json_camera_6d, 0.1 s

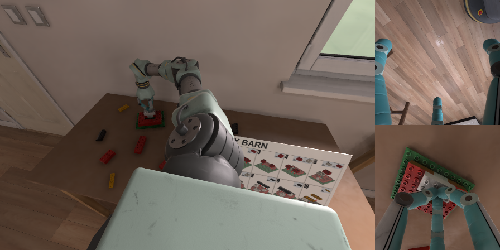R -219 -94 875, -1 68 74, 99 -8 8, 0, tips 0 -7 146, 6 4 146, -7 4 146. L -156 704 -220, 0 68 73, 21 -72 66, 142, tips 0 82 147, 71 -41 147, -71 -41 147. Base. Head -78 47. Camera 1402, 0 -68 -73
{"right": {"position": [-0.219, -0.094, 0.875], "rotation": [-0.116, -0.731, 0.672, 0.993, -0.080, 0.084], "gripper": 0.000, "thumb": [0.000, -0.007, 0.146], "index": [0.006, 0.004, 0.146], "middle": [-0.007, 0.004, 0.146]}, "left": {"position": [-0.156, 0.704, -0.220], "rotation": [-0.977, -0.157, 0.145, 0.214, -0.717, 0.663], "gripper": 0.142, "thumb": [0.000, 0.082, 0.147], "index": [0.071, -0.041, 0.147], "middle": [-0.071, -0.041, 0.147]}, "base": [0.000, 0.000, 0.000], "head": [-1.357, 0.824]}

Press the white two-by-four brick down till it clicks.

{"right": {"position": [-0.218, -0.104, 0.862], "rotation": [-0.107, -0.731, 0.674, 0.994, -0.074, 0.078], "gripper": 0.030, "thumb": [0.000, -0.025, 0.147], "index": [0.024, 0.014, 0.146], "middle": [-0.025, 0.015, 0.146]}, "left": {"position": [-0.156, 0.704, -0.220], "rotation": [-0.977, -0.157, 0.145, 0.214, -0.717, 0.664], "gripper": 0.142, "thumb": [0.000, 0.082, 0.147], "index": [0.071, -0.041, 0.147], "middle": [-0.071, -0.041, 0.147]}, "base": [0.000, 0.000, 0.000], "head": [-1.357, 0.824]}
